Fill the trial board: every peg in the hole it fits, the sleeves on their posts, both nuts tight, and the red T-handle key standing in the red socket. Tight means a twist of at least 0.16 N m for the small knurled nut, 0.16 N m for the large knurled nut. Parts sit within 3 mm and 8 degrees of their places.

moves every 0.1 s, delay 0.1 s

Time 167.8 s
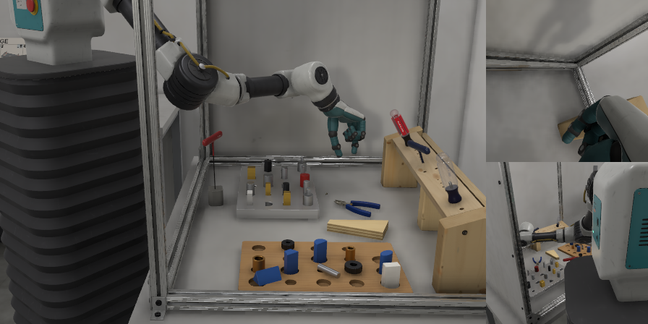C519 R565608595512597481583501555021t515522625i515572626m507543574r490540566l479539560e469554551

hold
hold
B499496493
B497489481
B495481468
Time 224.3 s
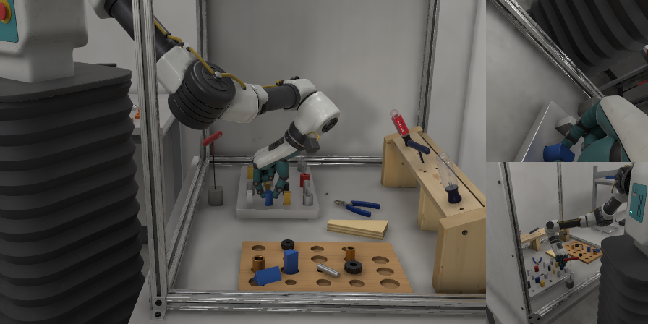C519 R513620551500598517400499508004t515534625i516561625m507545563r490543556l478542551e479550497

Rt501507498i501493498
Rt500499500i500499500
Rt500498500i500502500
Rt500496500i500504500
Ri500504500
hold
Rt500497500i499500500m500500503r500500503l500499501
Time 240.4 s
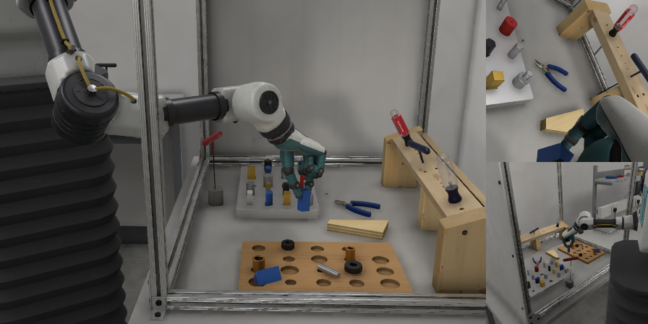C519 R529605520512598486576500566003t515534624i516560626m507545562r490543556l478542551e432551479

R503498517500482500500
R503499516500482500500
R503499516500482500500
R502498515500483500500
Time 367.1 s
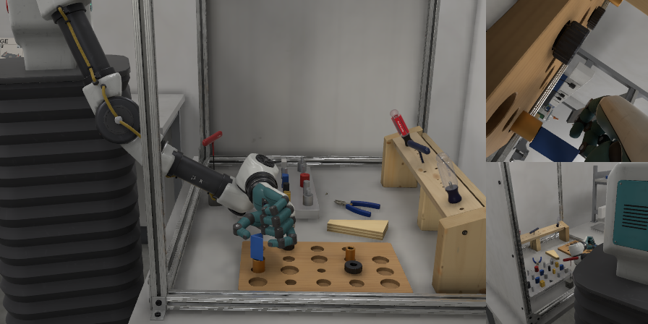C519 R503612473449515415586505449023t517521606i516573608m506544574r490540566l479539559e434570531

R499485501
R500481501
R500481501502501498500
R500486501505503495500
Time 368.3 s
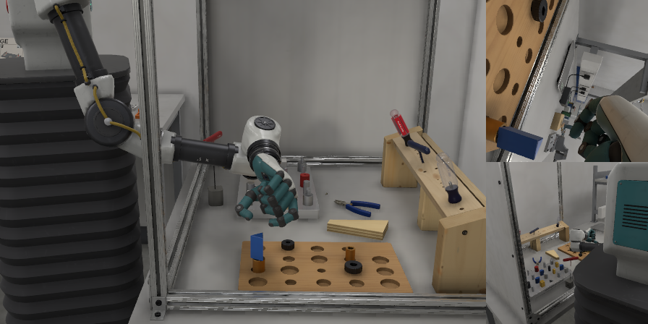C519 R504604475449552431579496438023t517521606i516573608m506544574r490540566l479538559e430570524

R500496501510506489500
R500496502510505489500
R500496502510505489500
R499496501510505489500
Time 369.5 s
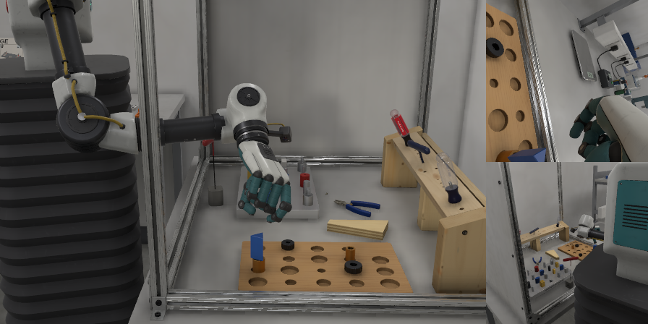C519 R504603477475593474559493420023t517521606i516573608m506544574r490540566l479538559e421565506

R499497501511505489500
R499498501511505489500
R499498501510505490500
R499498502509505491500
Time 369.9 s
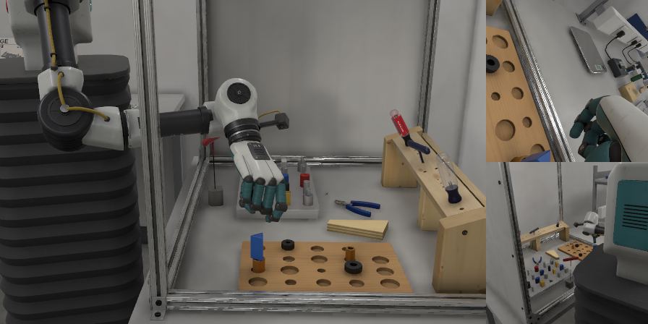C519 R505603478489599490552497415023t517521606i516573608m506544574r490540566l479538559e415560496

R499498502507504492500
R499498501505503494500
R500498501503501497500
R500498501502500499500
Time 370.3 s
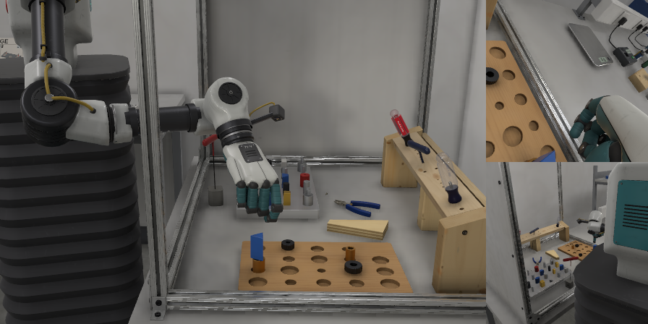C519 R505603478499600499548500412023t517521606i516573608m506544574r490540566l479538559e412555491

R500499501
hold
hold
hold
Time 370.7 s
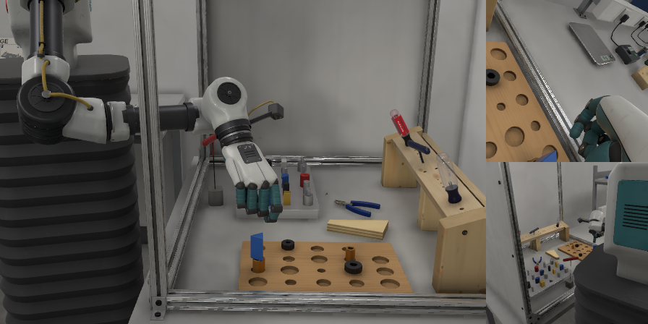C519 R505603478499600500548501412023t517521606i516573608m506544574r490540566l479538559e412555490

hold
Rt500498504i500503506m500500504
Rt502490513i501513514m499505522
Rt500479517i503525516m498528544
Rt499472512i504526510m498552544
Rt499477505i505515504m498552528
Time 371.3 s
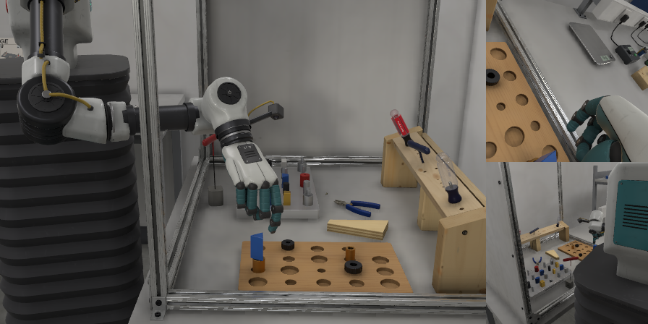C519 R505603478499600500548501412067t517501623i519598625m504567617r490540566l479538559e412555490

Rt499487500i505505500m503539508
Rt499495499i504503499
Ri502503499
R500499501t499507501i501494501m501494500
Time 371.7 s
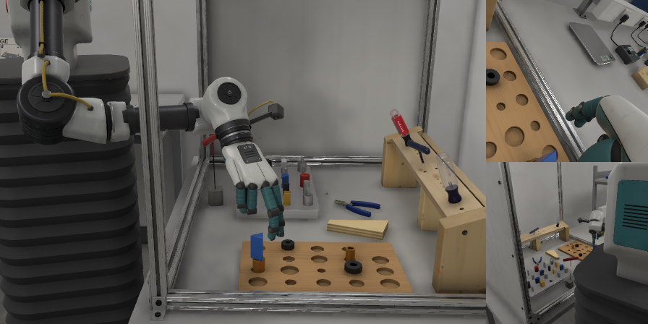C519 R505603478499600500548501412096t516488623i524605624m506605625r490540566l479538559e412555490

R500503501t499512501i500485501m500488500
R500508500499501499500t500515501i500485501m500488500
R499510500t500512500i500489500m500489500
R500510501t500512500i500489500m500488500
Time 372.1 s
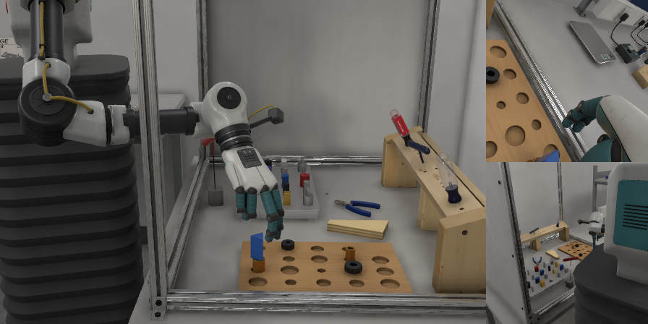C519 R505606478500600499547500412073t515503624i524589626m507592625r490540566l479538559e412557492

R500509501t500513500i500489500m500488500
R500508501t500513500i500489500m500488500
R500507501t500511500m500488500
R500507501t500502500i500495500m500495500
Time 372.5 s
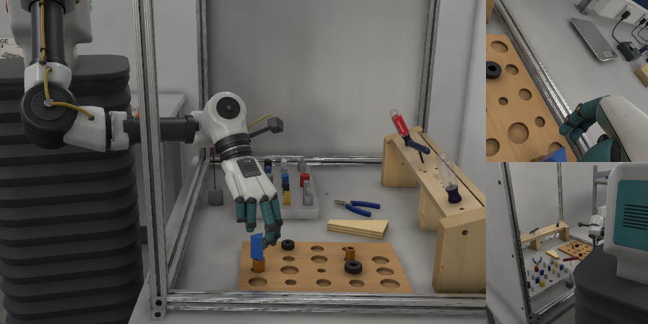C519 R505610478500600500547500412044t515518624i524577626m506577626r490540566l479538559e411559495

Rt500502500i500496500m500495500
Rt500499500i500498500m500499500
Rt500505499i500497499m500496499r500500499l500501499
Rt500503500i500499500m500499500r500500501l500501500
Rt500504499i500497499m500498499r499500500
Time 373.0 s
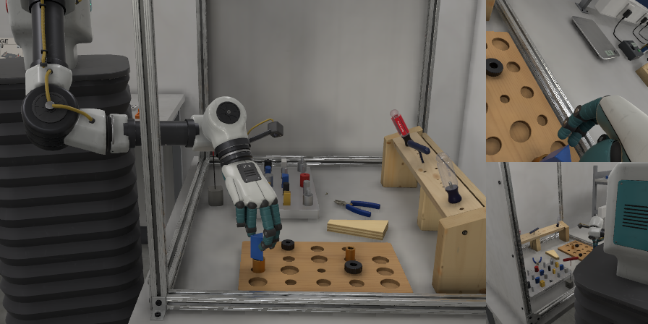C519 R505612478500600499547499412037t515520624i524572625m506572625r490540565l479539559e411560496

R500499501t500503500i500496500m500496500r500500501l500500501
Rt500504500i500495500m500495500
hold
Rt500503500i500496500m500496500
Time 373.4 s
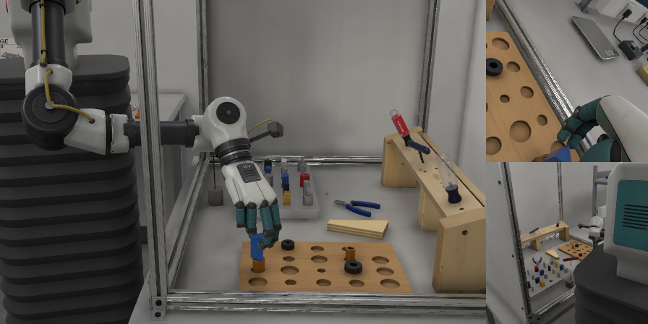C519 R505612478500600499547499412029t515524624i524568625m506568625r490540566l479539559e411560496

Rt500503500i500495500m500495500
Rt500503500i500495500
Rt500503500i500495500m500495500
Rt500503500i500495500m500495500
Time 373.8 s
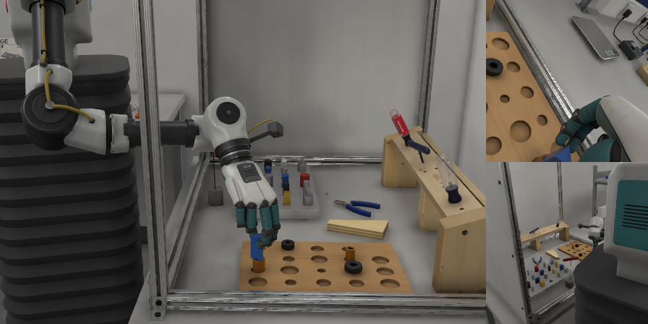C519 R505612478500600499547499412020t516528624i524563625m506563625r490540566l479539560e411560496

Rt499504500i500495500m500495500
Ri500495500m500495500
Rt500504500i500495500m500495500
Rt500499500i500494500m500499500
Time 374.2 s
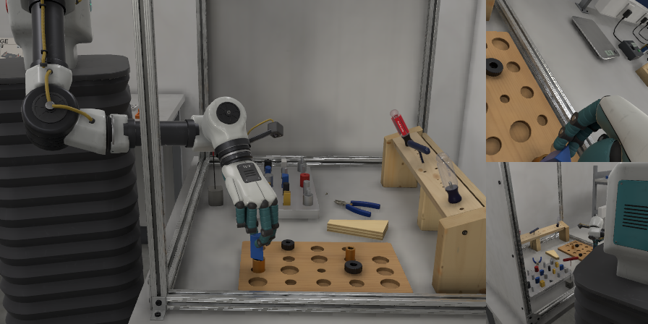C519 R505612478500600499547499412012t515531624i524557626m506557626r490540566l479539560e411560496

Ri500494500m500501500
Rt500505499i499498499m500498499
Rt501511497i499498498m500495498r500500498l500500498
Rt501510498i498498498r500500497
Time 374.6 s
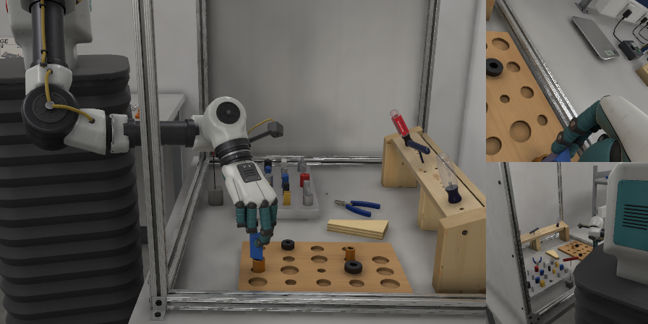C519 R505612478500600499547499412010t515530624i524554626m507557625r490540566l479539559e411560496

R500498501i499496498l501500497
R500494501i499495498m499495498r500500497
R499491501r500500497l501501498
R500489501l500500498
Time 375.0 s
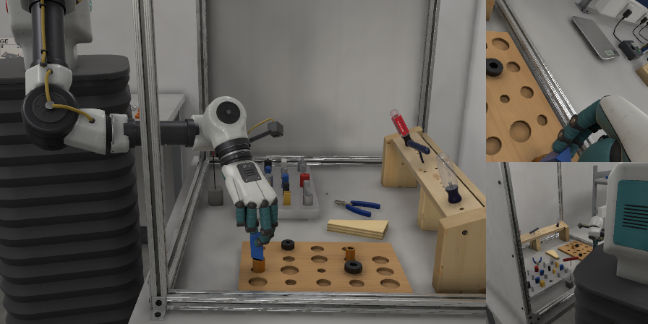C519 R505611478500600499547499412009t515532624i524554625m506556625r490540563l479539556e411559495

R500488501t501509498m500495498r500500497l500500498
R501488501l500500498
R500490501r500500497l500501498
R500493501l500501498
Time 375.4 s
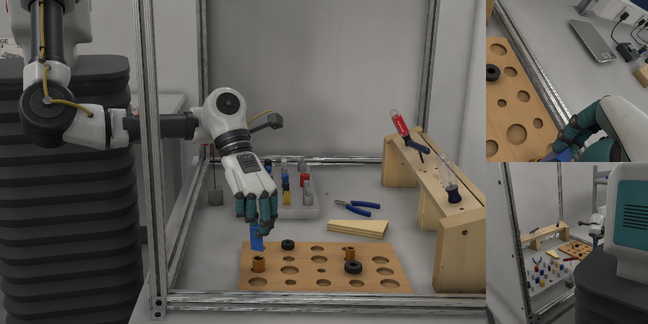C519 R505606478500600499547499412008t515532624i524554625m506556625r491540560l479540554e412557492

Rm500494498r499501498l500501498
hold
Rt500510497l500501499
R500499502m499494497r500501499
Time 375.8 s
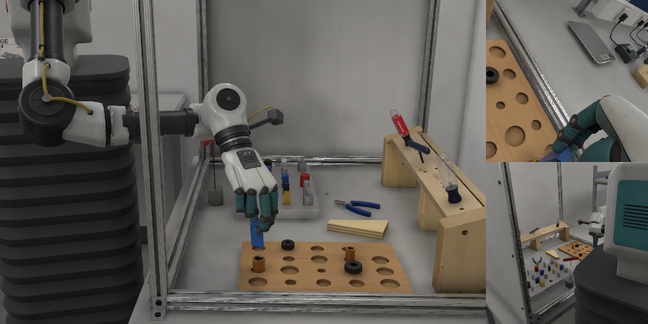C519 R505606478500600499547499412008t515532624i524554625m507555626r490541557l479541552e412557492

R500499504500497500500l500501499
R499499506500494500500r500501499
R498498508500491500500t500511497r500502499
R498498511500489500500
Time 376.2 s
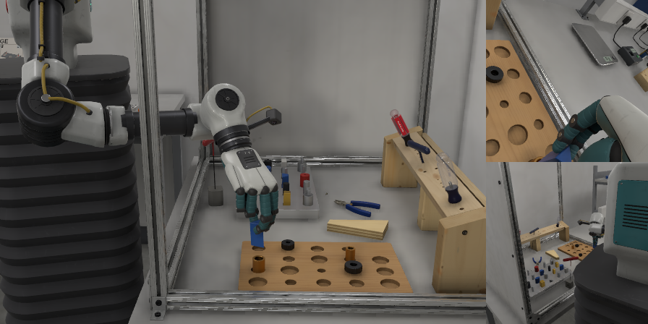C519 R504606479500600499552500415008t515532624i524554625m506555625r490542556l478542551e410556491

R498498514500486500500
R497499516500483500500
R497498516499482500500
R497498517499482500500
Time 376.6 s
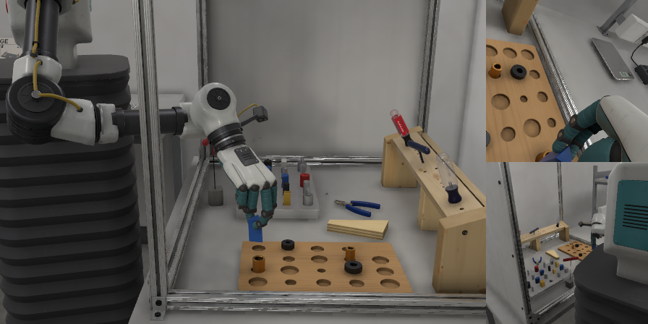C519 R503606485500600499569499428007t515532624i524554625m506555625r490543556l478542551e405553488

R498498517500482500500
R497499517500482500500
R497499517500482500500
R498499517500482500500
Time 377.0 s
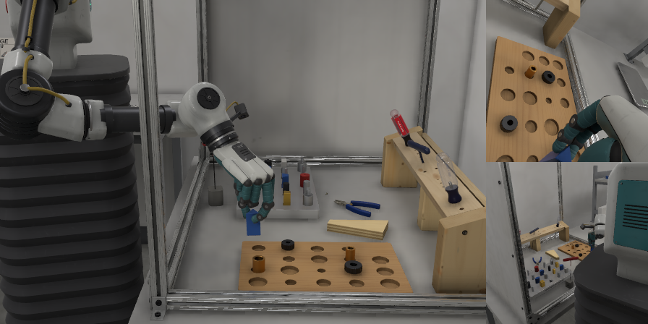C519 R502606492500600498586499448007t515532624i524554625m506555625r490543556l478542551e402550485

R498499516500483500500
R498499516500483500500
R498499517500482500500
R498499517499482500500
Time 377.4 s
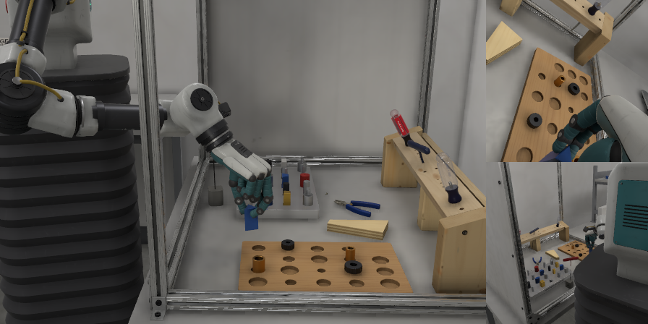C519 R501605498501600498596499472007t515532624i524554625m506555625r490543556l478542551e400547482

R497499516499482501500
R497498516500482501500
R498498516500482500500
R498499517500483500500
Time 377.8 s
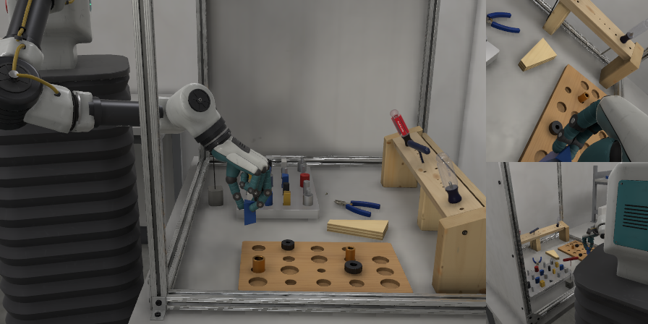C519 R500605504501600497600499498007t515532624i524554625m506555625r490543556l478542551e400544480

R498499517500483500500
R498498517500482500500
R497498517500482500500
R497499517500482500500
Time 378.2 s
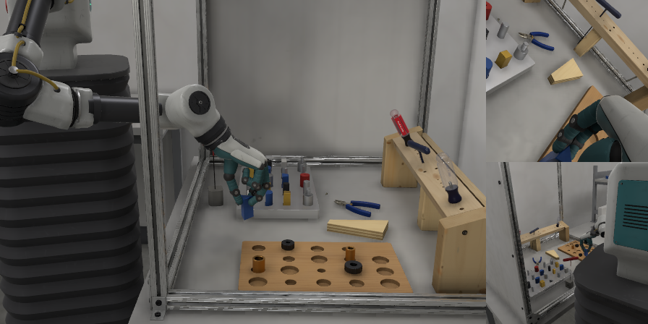C519 R499605511502600497597499524007t515532624i524554625m506555625r490543556l478542551e401543479

R498499517500482501500
R498498517499482501500
R498498517499482500500i499496499m500493497
R498499516500483500500
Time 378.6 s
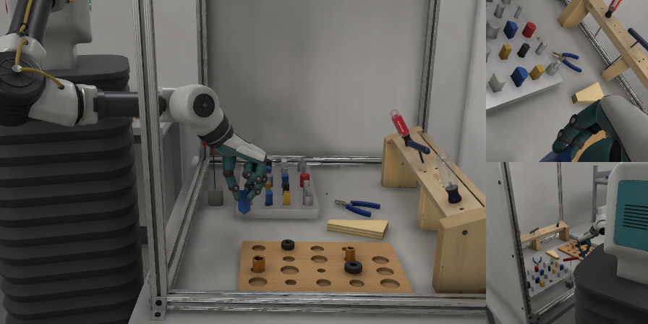C519 R498605518502600496587500548007t515532624i524554625m506555625r490543556l478542551e403544480

R498499516500482500500
R497499516500482501500
R497499516500482501500
R498499517499482500500
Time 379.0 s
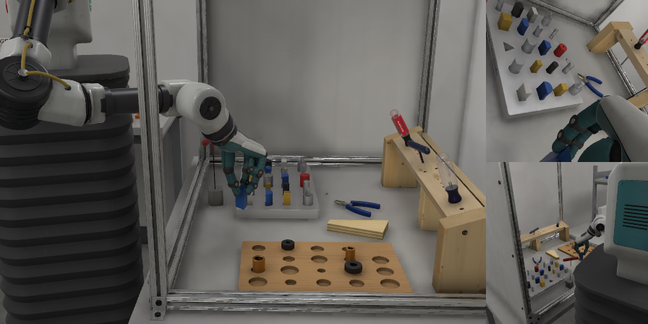C519 R497605524502600497572501569007t515532624i524554625m506555626r490543556l478542551e406546482

R498499517499483500500
R498498517500483501500
R498498516500482501500
R498499517500481500500
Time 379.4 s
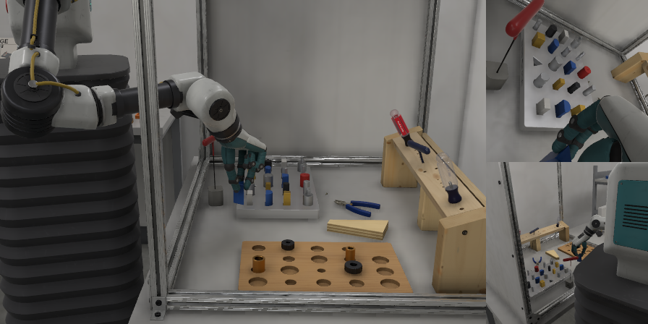C519 R496605531503600497552501585007t515532624i524554625m506555626r490543556l478542551e409552487

R497499517500482500500
R497498516499482500500
R497498516499483500500
R497498516499482501500
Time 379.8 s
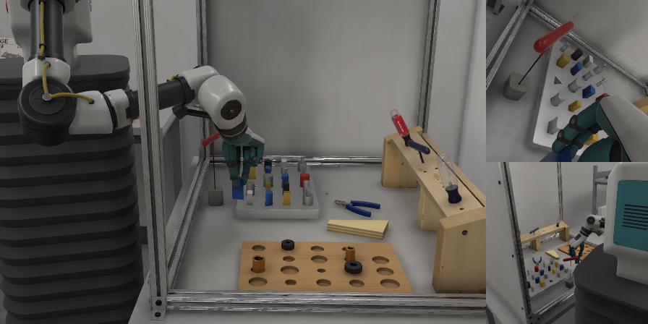C519 R495605537504600497527502596007t515532624i524554625m506555626r490543556l478542551e413559495

R497499516500483501500
R497499516500483501500
R498499513499485500500
R499498511499488500500
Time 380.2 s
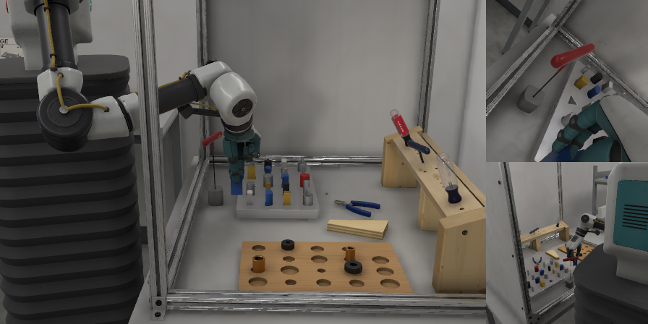C519 R494605544504600497503502600007t515533624i524554625m506555626r490543556l478542551e418564504

R498499509500491500500
R499499507500494500500
R499499504
hold
